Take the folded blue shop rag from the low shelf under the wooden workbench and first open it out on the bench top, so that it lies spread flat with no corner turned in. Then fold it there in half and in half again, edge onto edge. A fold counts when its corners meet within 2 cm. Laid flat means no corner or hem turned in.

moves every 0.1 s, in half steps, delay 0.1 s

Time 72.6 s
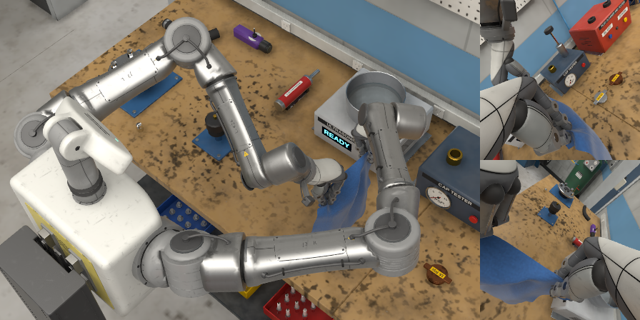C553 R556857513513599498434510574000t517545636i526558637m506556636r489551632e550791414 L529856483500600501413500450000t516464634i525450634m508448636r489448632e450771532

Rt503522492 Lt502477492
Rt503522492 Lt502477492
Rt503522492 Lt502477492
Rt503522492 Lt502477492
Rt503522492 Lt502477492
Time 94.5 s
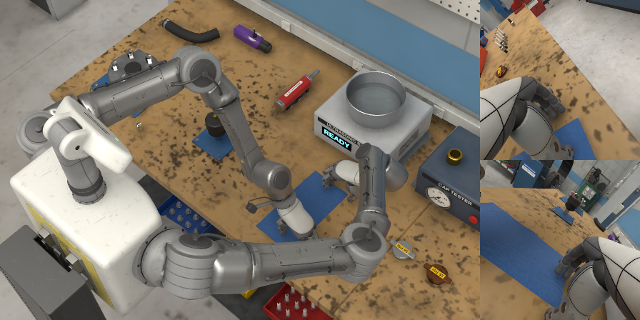C553 R541917528490599509425486565055t512513634i525584635m507585635r489585631e539838434 L507917489489599509425486565053t513483634i525413636m507415635r488415631e451798538

R493462499488496486500 L493464505488494486500
R495456493487490485500 L491458510487488485500
R495458490491480489500t500501500 L485460519491480489500e461504548
R495466485497470494500e501480520 L480468528497470494500e473482532
R496472480500466500500e498484523 L479472529499464499500e478476524
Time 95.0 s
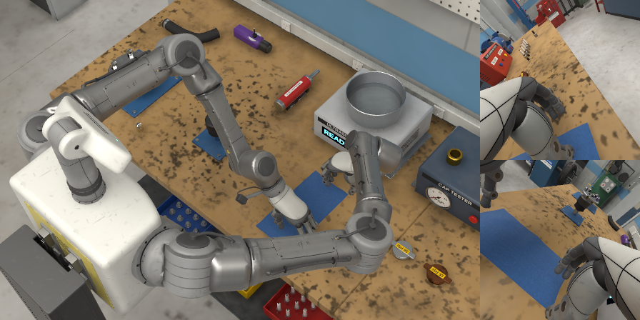C553 R541908527500600500418500557052t513516634i525584635m507585635r489585631e543829435 L505908492500600500417500556052t513483634i525415635m507415635r488415631e440800553

R498472479500466500500 L480474531500464500500e480474522
R495476479499464501500 L477478534501464501500e481482518
R492480482499464501500 L476482535501464501500e482484516
R489484482500464500500 L478484539500464500500e480486519
R489486482499464499500 L481488539500464500500e481490518
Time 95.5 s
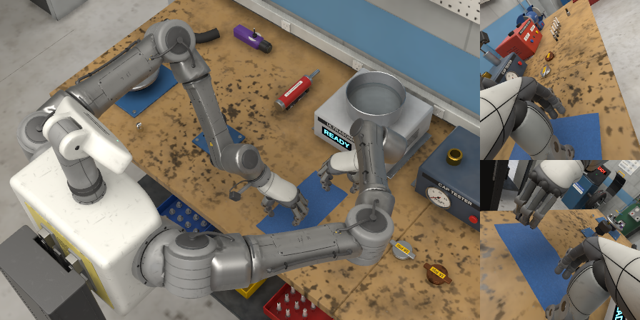C553 R541902521500600501404500527052t513517634i525584635m507585635r489585631e543825438 L500902501500600500403500525052t513483634i525415635m507415635r488415631e435794559

R489488482497466500500 L481490539500466500500e484496512
R491490481499466501500 L481492539501464501500
R491492481500464500500 L481492539501464501500
R489492479499464499500 L481492539500464500500
R488492481499466499500e491490524 L479494541500464500500
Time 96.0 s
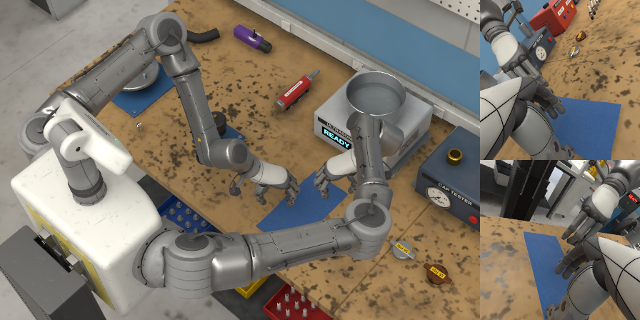C553 R539900516500600501400500493052t513517634i525584635m507585635r489585631e542825441 L496900512500600499400500491052t513483634i525415635m507415635r488415631e429792563

R488492481499466499500 L479494541501464501500
R489492479500464500500 L482494540503466500500e493496505
R491494478499464501500 L481494539501466499500e492494506
R492492482497470500500 L485494535500470500500e490494508
R491494486499478499500 L487494526501476501500e494502503
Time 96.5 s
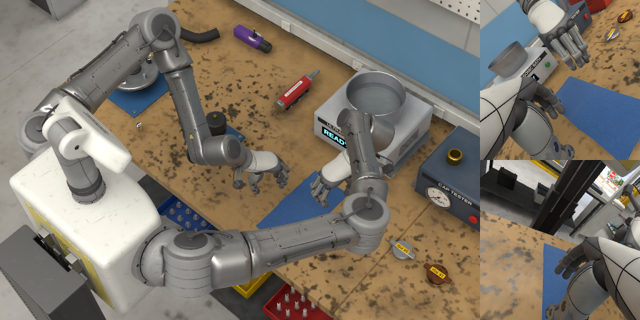C553 R537898511500600500408500462052t513517634i525584635m507585635r489585631e542822443 L491898523501600499409500459052t513483634i525415635m507415635r488415631e425791566

R492496490500486500500 L489498515501484501500e499500501
L495496506
hold
hold
hold
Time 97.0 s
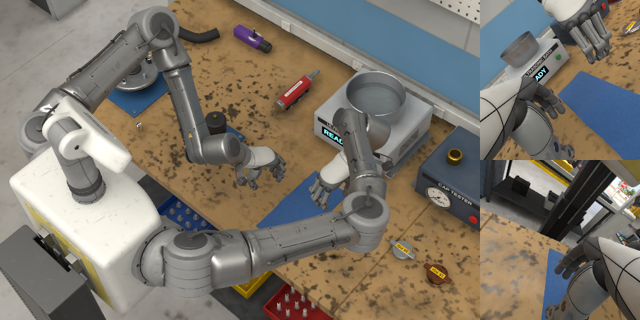C553 R536898509500600500411500454052t513517634i525584635m507585635r489585631e542822444 L490898526500600500413499451052t513483634i525415635m507415635r488415631e425791567

hold
hold
R494498500 L497498500
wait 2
R489510498500492500500i500501500r500501500 L511510502500492500500t500501500i500499500m500499500r500499500
R479524497500482500500t500498500i500502500m500502500r500502500 L528524502499484499500t500502500i500498500m500498500r500498500
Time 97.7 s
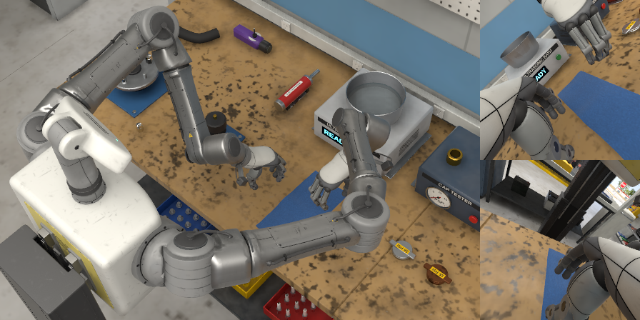C553 R536898510500600500411500454052t513517634i525584635m507585635r489585631e542822444 L490898526500600500413500451052t513483634i525415635m507415635r488415631e425791567

R469536496501472499500 L544536502500476497500
R463544493503468500500 L554544503500472497500
R460552493501468501500i500501500r500501500 L557550500500470497500e548554457
R462554497500470500500 L552554496500474497500e543558456
R470554503500482500500 L535554491501484499500
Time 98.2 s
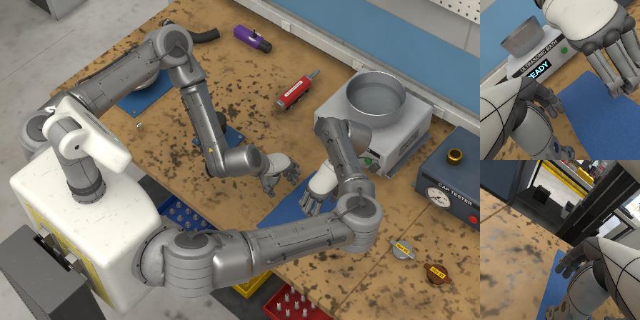C553 R528909509499600501425500434055t513515634i525586635m507587635r489587631e538828447 L502909527501600499426500433055t513485634i525414635m507413635r488413631e434802559

R480548507 L517550491
R489534506 L505536494
R493520502 L499520499
hold
R499504499 L496504499
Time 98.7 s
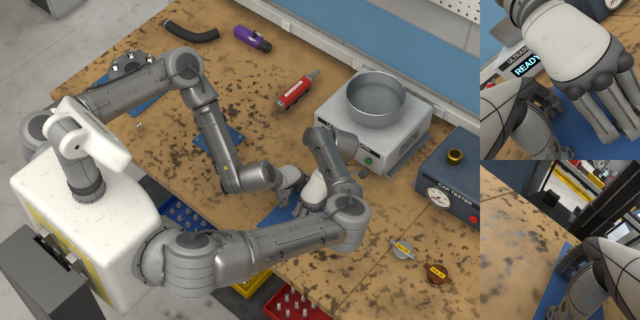C553 R524920510499600501430500428055t513515634i525587635m507587635r488587631e534835452 L508919526501600499431500428055t513485634i525414635m507414635r488413631e438813554

hold
hold
Rt500502500i500498500m500499501r500498500 Lt500498500i500502500m500501500r500501500
Rt501505500i500495500m500496501r500495500 Lt501495500i500505500m500504500r500505500
hold
Rt501505500i500495500m500495500r500495500 Li500505500m500504500r500505500
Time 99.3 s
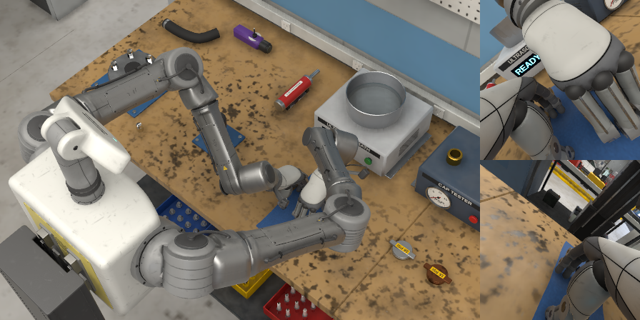C553 R524920510499600501430500428054t513516634i525585635m507585635r489585631e533835452 L508920525502600500431501428053t513484634i525415635m507414635r488415631e438813554

Rt501505500i500495500m500495500r500495500 Lt501496500i499505500m500504501r500505500
Ri500495500m500495500r500495500 Lm500504501
Rt501504500i500495500m500495500r500495500 Lt501496500i500505500m500504500r500504500
Rt501505500i500495500m500495500r500495500 Lt501496500i500505500m500505500r500504500
Ri500495500m500495500r500495500 Lr500504500
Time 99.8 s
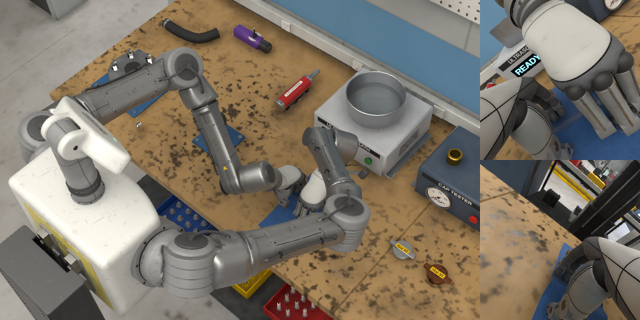C553 R524920510499600501430500428041t514520634i525578635m506578635r489577631e533835452 L508919526502600499431501428042t514480634i525422635m507421635r489422631e438813554

Rt501505500i500495500m500495500r500495500 Lt501496500i500505500m500504500r500504500
Rt501505500i500495500m500496500r500495500 Lt501496500i500505500m500504500r500504500
Rt501505500i500496500m500496500r500495500 Lt501496500i500505500m500504500r500504500
Rt501506500i500496500m500496500r500495500 Lt501496500i500505500m500504500r500504500
Rt501506500i500496500m500496500r500495500 Lt501496501i500505500m500504501r500504500
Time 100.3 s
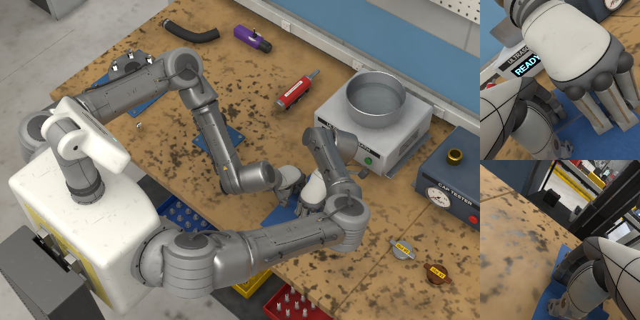C553 R524920510499600501430500428029t514525634i525570635m506571635r489569631e533835452 L508919525502600499431501428033t514477634i525428635m507427635r489429631e438813554

Rt501506500i500496500m500496500r500495500 Lt501496501i500506500m500504501r500504500
Rt501506500i500496500m500495500r500495500 Lt501495500i500506500m500504500r500504500
Rt501506500i500496500m500495500r500495500 Lt501493500i500506500m500505500r500504500
Rt501506500i500496500m500495500r500495500 Lt501492499i499507499m500505500r500504500
Rt501507500i500495500m500495500r500494500 Li499507499m500505500r500504500
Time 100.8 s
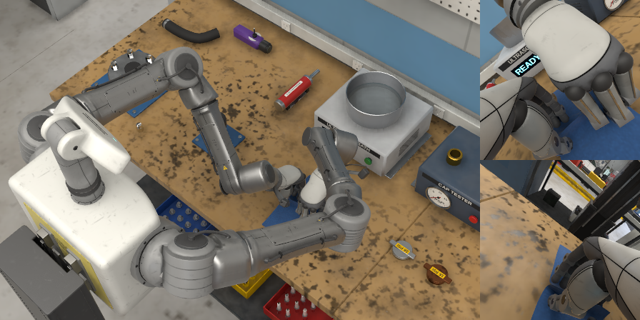C553 R524919510499600502430501428016t515532635i525564635m506564635r489561632e534835452 L508919525502600499431501428019t515471635i526435636m507435635r489435631e438813554

Rt501507499i500495500m500495500r500494500 Lt501494500i499507500m500505500r500504500
Rt501503499i500495500m500495500r500493499 Lt501495500i500506500m500505500r500504500
Ri500495500m500494500r500493499 Lt501494500i500507499m500505500r500504500
Ri500495500m500494499 Lt501493500i500509498m500506500r500504500
Ri500494499m500499499 Lt501492500i499504499m500506500r500505500
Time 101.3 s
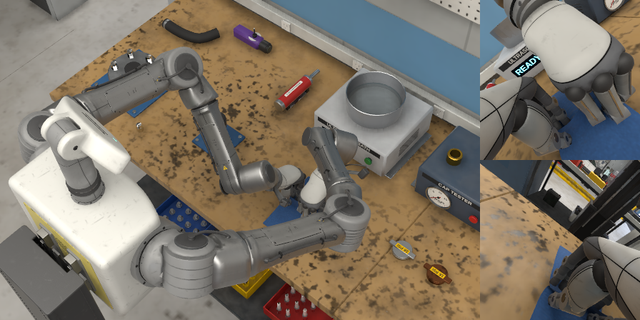C553 R524919510499600502431501428009t516533635i525557636m507559636r488555632e534835452 L508919526502600499431501428009t516466635i526441637m507441636r489441631e438813554

Rt501505499i499499499m500498499 Lt501495499i499503499m499502499r500505500
Rt501510498i499498499m500497499 Lt501489497i499505498m499504498r500505500
Rt502514497i498496498m500496499 Lt502484496i499507498m499505498
Rt502515496i499494498m499496498 Lt502483495i498507497m500506498
Rt502514496m499495498 Lt502484495
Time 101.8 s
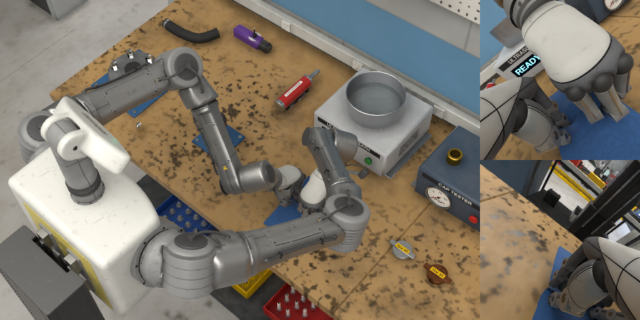C553 R524919510499600501431500428006t516534635i525555635m507557636r488553632e533835452 L508919525501600499431500428001t516463635i525448635m506445635r489448631e438813554

Rt501513497 Lt502485495
Rt501512497 Lt502485496
Rt501513497 Lt502485496
Rt501513496i498494498 Lt502485496
R499502499t501515495i498493497m500495498 L497504500t502483494i498510496
R500490500t502517495i498491497m500494498 L497490500t502481494i498511496m499505498
R501472501t502517494 L497472503t502481493e502476504
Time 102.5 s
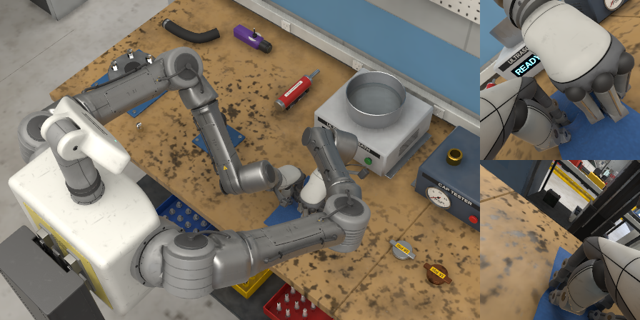C553 R524919510499600501431500428002t516537634i525555636m506556636r488553632e534835452 L508919525501600499431500428000t516461635i525446636m507445635r489449631e438813554

R503446506503500497500t502517494m500494497e514468499 L502448507503500497500t502481494e500456506
R506426508508500494500t502517494i497490496m500493497e521454492 L505428510505500494500t502481494m500506498e498446509
R509414514512500490500t502518494e522448488 L508414515512500490500t502481494i496510496e498444509
R515410522516500488500t502518494e521450489 L514412521518500486500t502480493e499446504
R521416530520500484500t502518494e518452489 L520420529522500485500t502480493e501456501
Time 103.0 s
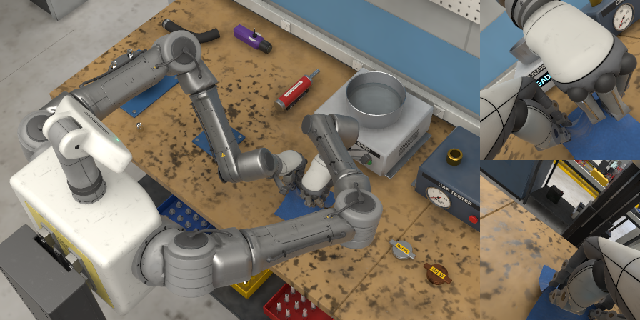C553 R527903513505600508431509428001t516537634i525554636m507555636r488553632e539826448 L511902529507600506431509428000t517461635i526447635m507446636r489449631e438801556

R524428533522502482500t502518494e515458489 L523430534523500483500t502480493e503466500
R521442530522502485500t502518494 L520444532520500484500t502480493e500474500
R515456522516500488500t502518494 L515458525516500488500t502480493
R508476512t502518494 L508478512510500492500t502480493
R500492503503500497500t502518494 Lt502480493
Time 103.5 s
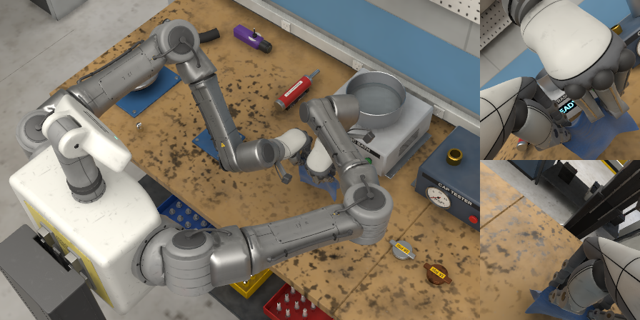C553 R533887521518595525434530432001t516537634i524554636m507555636r488553632e543815444 L517887537520595523434530432000t517461635i525447635m507446636r489449631e438792555

R497498500t502518494 Lt502480493
Rt502518494 Lt502480493
Rt502518494 L496498499t502480493
Rt502518494 Lt502480493
Rt502518494 Lt502480493
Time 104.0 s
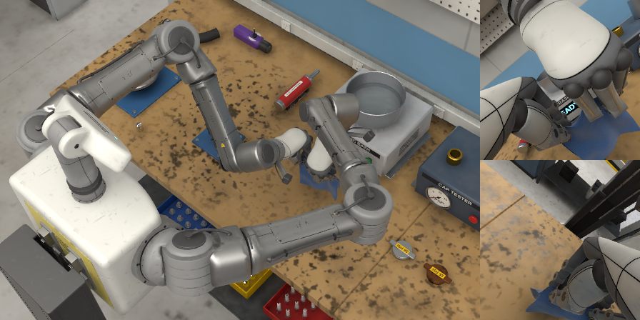C553 R533887522518595525434531432001t516537634i524554636m507555636r488553632e543814444 L517887537521595523434531432000t517461635i525447635m507446636r489449631e438792555

Rt502518494 Lt502480493
Rt502518494 Lt502480493
Rt502518494 Lt502480493
Rt502518494 Lt502480493
Rt502518494 Lt502480493
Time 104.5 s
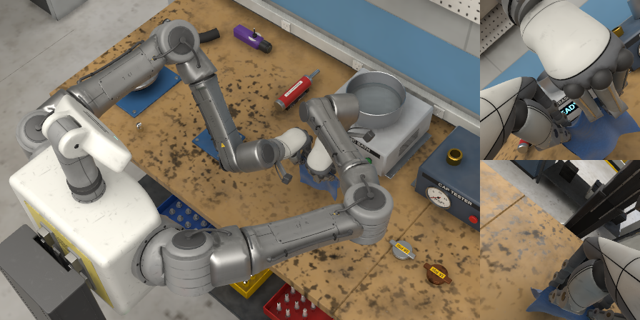C553 R533887522518595525434531432001t516537634i524554636m507555636r488553632e543814444 L517887537521595523434531432000t517461635i525447635m507446636r489449631e438792555

Rt502518494 Lt502480493
Rt502518494 Lt502480493
Rt502518494 Lt502480493
Rt502518494 Lt502480493
Rt502518494 Lt502480493
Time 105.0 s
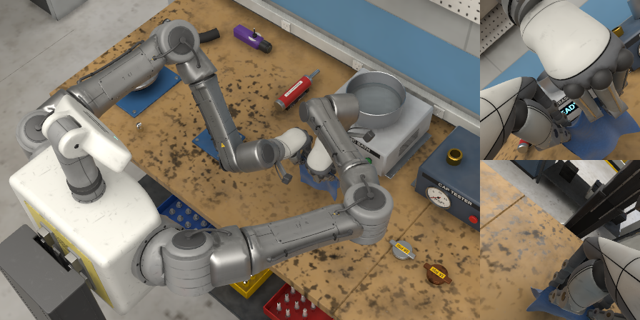C553 R533887522518595525434531432001t516537634i524554636m507555636r488553632e543814444 L517887537521595523434531432000t517461635i525447635m507446636r489449631e438792555

Rt502518494 Lt502480493
Rt502518494 Lt502480493
Rt502518494 Lt502480493
Rt502518494 Lt502480493
Rt502518494 Lt502480493
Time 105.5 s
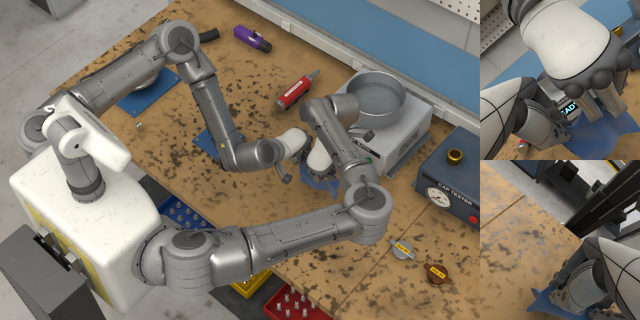C553 R533887522518595525434531432001t516537634i524554636m507555636r488553632e543814444 L517887537521595523434531432000t517461635i525447635m507446636r489449631e438792555

Rt502518494 Lt502480493
Rt502518494 Lt502480493
Rt502518494 Lt502480493
R496500496501500499500t502518494 L494500497t502480493
R490512488507500495500t502518494 L488512489507500495500t502480493
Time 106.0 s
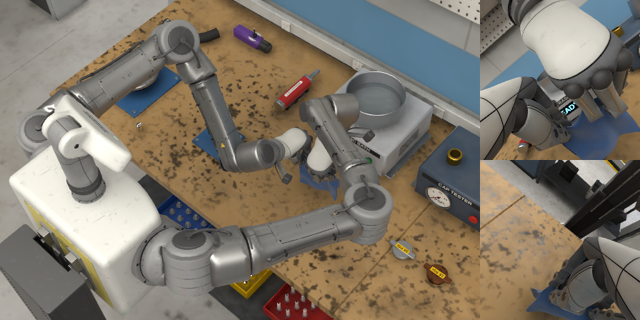C553 R533887522518595526434531432001t516537634i524554636m507555636r488553632e543814444 L517887537521595523434531432000t517461635i525447635m507446636r489449631e438792555

R479526475512500490500t502518494 L478526477514500491500t502480493
R468540460515500489500t502518494 L467542462516502488500t502480493e509580490
R461550451515500489500t502518494 L461552451514500488500t502480493e502598491
R456558444510500492500t502518494 L455560445510500492500t502480493e494610492
R455558443507500495500t502518494 L454562444507500495500t502480493e483614492
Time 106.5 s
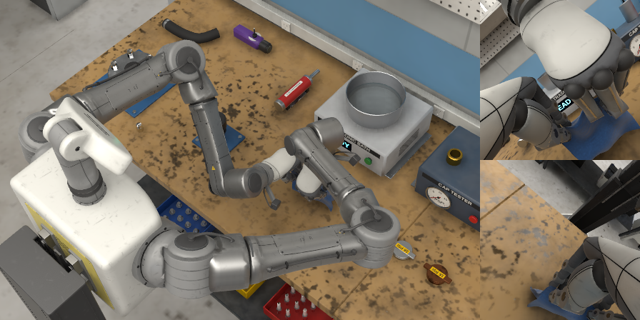C553 R527897513526590536437544436001t516537634i524554636m507555636r488553632e546820434 L511896528528590533437544436000t517461635i525447635m507446636r489449631e440806553

R452562443t502518494 L451566441t502480493e468630490
R451558441t502518494 L449562440501500499500t502480493e470618483
R449552437t502518494 L448554439t502480493e469602480
R450542436497500503500t502518494 L449546437497500503500t502480493e474584479
R455534440493500505500t502518494 L452536443493500505500t502480493e481560480
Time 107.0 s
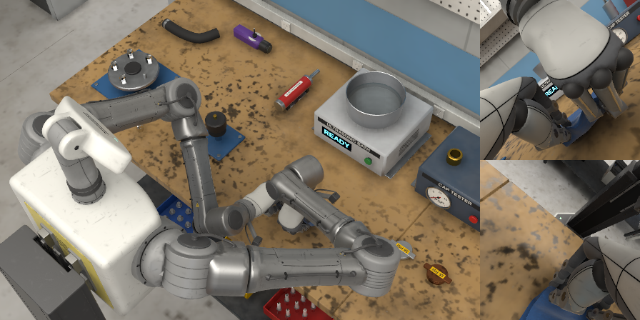C553 R514912497527589537438546437001t516537634i524554636m507555636r488553632e545830422 L498912513529589535437546437000t517461635i525447635m507446636r489449631e434836549

R460526449492500506500t502518494 L457526450493500505500t502480493e489538482
R467516462492502506500t502518494 L467518462493500505500t502480493e495522487
R478510474t502518494 L478512474493500505500t502480493
R490504488497500503500t502518494 L487504488t502480493
Rt502518494 Lt502480493
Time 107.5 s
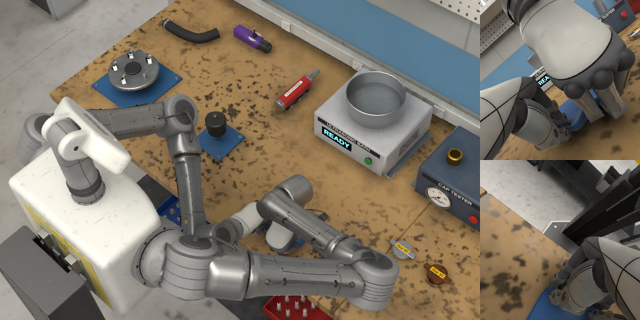C553 R506918486524592533436540435001t516537634i524554636m507555636r488553632e544834416 L490918502526592530436539434000t517461635i525447635m507446636r489449631e431847544

R497498500t502518494 Lt502480493
Rt502518494 Lt502480493
Rt502517495i498491497m499495498r500499499 Lt502481493i497510496m499504497r500499500
Rt500504498i501505501m500508500r500510501 Lt500495498i500496501m500492501r500489502
Rt497483500i502529503m500527501r500530502 Lt496518500i502473503m500476502r500470503
Rt495470500i501540501m500539501r500541500 Lt495533499i502462501m500466501r500459501
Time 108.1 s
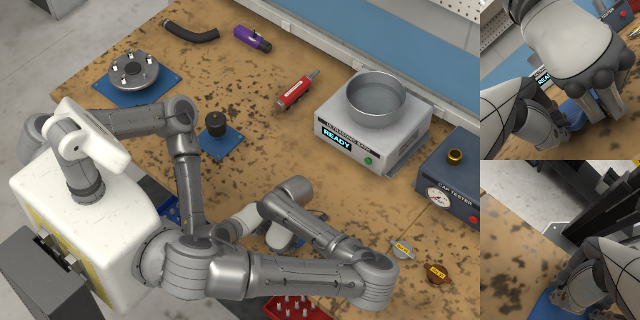C553 R506918486523592532436539434004t516537634i525555636m507560636r488559633e544834416 L489918502525592530436539434001t517461635i525445636m506442636r489442632e430847544

Rt495470500i501537499m499528500r500529498 Lt495533499i501463498m500466499r500471499
Ri500532496m499517499 Lt495530498i498480497
Ri499527495m500517498r500506498 Lt496527498i498491499r500493498
Ri499526496m500517499 Lt496527498i499497500
Ri500525497m500516499 Lt496527498
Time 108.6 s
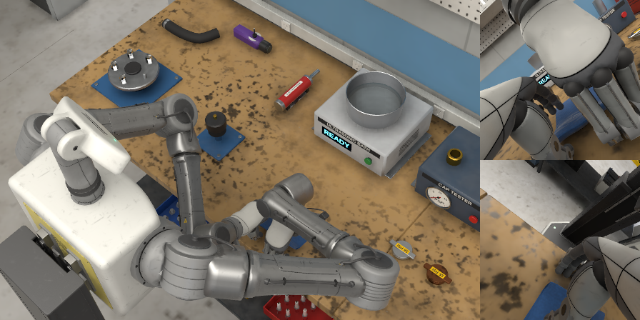C553 R506917486523592532436539434067t511506634i524587634m506591634r488595631e545833417 L490917502526592529436539434063t513483633i525404636m507404636r488405632e431847545

Ri500523498m500514500 Lt496526498
Ri501522499m500513501 Lt496526498
Ri501521499 Lt496526497
Lt496526497
R494514495499500501500i502521498m500510501 L494512497499502501500t496527496
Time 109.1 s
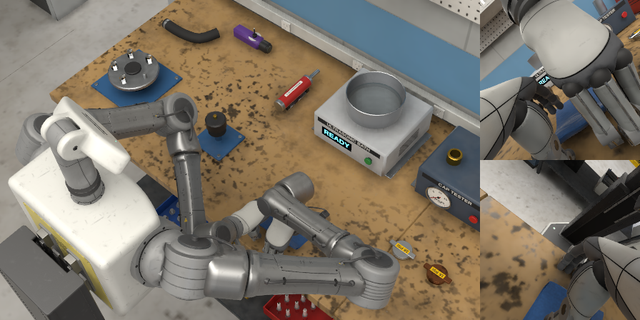C553 R506916486522592532435538434075t511505634i524594634m506598634r488597631e545833417 L490916502525592529436538434069t512489633i525403636m507403636r488403631e431846545

R494514495494500503500m500509502 L494514497496502504500t496525496
R495514493492500506500i502521498m500508502 L494512497493500507500t497521496
R495514493492500506500 L493512496490500508500t498517497
R495512493492500506500i502517498m500506501 L493510496490500508500t498513497
R494510492492502506500i502515498m500504501 L491506495490500508500
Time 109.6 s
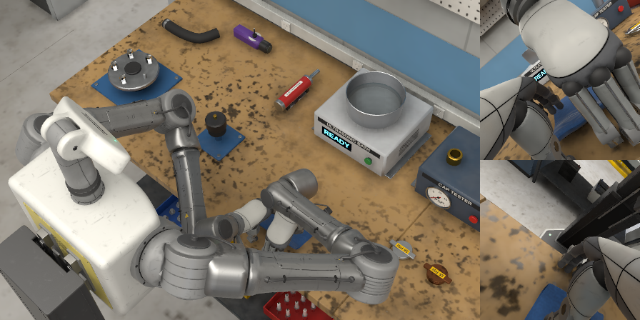C553 R505916486517595524434529431080t511505634i525602635m506601636r488597631e545832419 L489917501520596522433529431077t511497632i525403636m507403636r488403631e429845547

R494506492492502506500i502510499 L494502495492500506500
R493500493492500506500i501504499m500501500 L496494496492500506500e499488510
R494486497490500508500i500493502m500501500 L496482496490500508500
R499470499489500509500i499486502m500497500 L496472499489502509500t501492503
R507456498485504511500i499486502m500495500 L495460506485502511500t502488504
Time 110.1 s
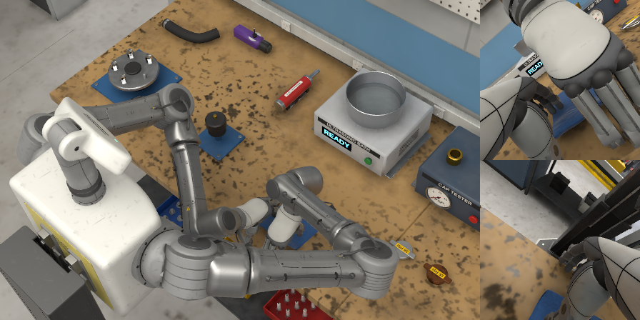C553 R504915484509598515431517430084t511505634i526609634m506602636r488597631e544832422 L488915499512598513431517429086t510506630i525403636m507403636r488403631e428844550

R518448498482510514500m500495499 L491450513482504514500e483454542
R538448497484520512500i499496500 L482444535487514515500e472432561
R554456495488530508500 L473444554491524513500e452422573
R558464496492534503500 L470452562495528506500e438424574
R557468497496534502500 L468462565499530501500
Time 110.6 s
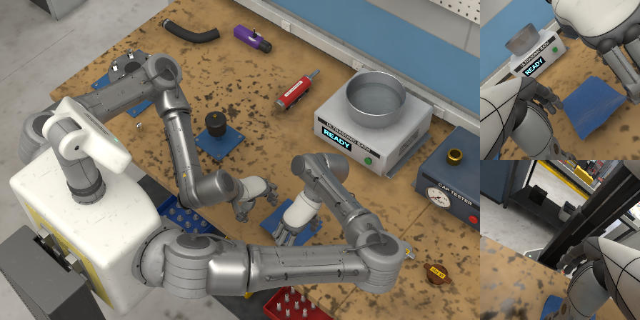C553 R514903483501600501419501442075t511505634i525597635m506597635r488597631e547824421 L484902508501600500422501438074t511494634i525403636m507403636r488403631e421830563

R554474500500534500500 L466470567500530500500
R552478502500534500500 L468474565500528500500
R554478500499536499500 L474478555500524500500e431450540
R552478502499536499500 L482484540500518500500e452458526
R555478502501534499500 L490492520499510501500
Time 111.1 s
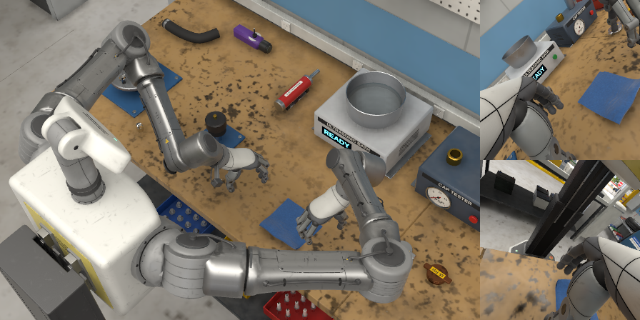C553 R529896483500600499404500471075t511505634i525597635m506597635r488597631e549818413 L477895524501600500409501459074t511494634i525403636m507403636r489403631e402814578

R551480501501532499500e504480484
R541482500500528500500
R530486500500520500500
R513492501501510499500 L497498500
R501496501
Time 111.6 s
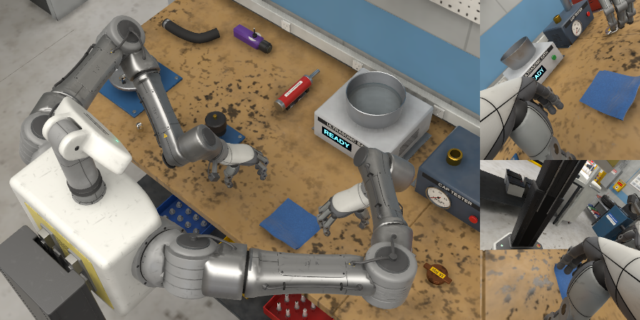C553 R541892483500600500400500495075t511505634i525597635m506597635r488597631e550814408 L476894525500600500408500462074t511494634i525403636m507403636r489403631e399811579

R497498500
hold
R493500499500502500500
R479504505500510500500
R462510512500518500500
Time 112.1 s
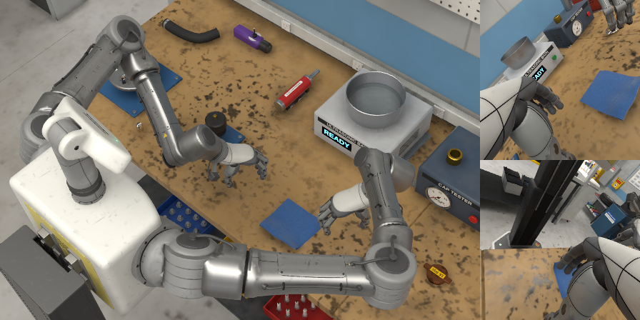C553 R539892484500600500400500499075t511505634i525597635m506597635r488597631e550814407 L476894526500600500408500462074t511494634i525403636m507403636r489403631e399811579

R446516518500528500500
R436520523500534500500
R430520523500536500500
R430522523501538501500
R430524523503538500500e497514494
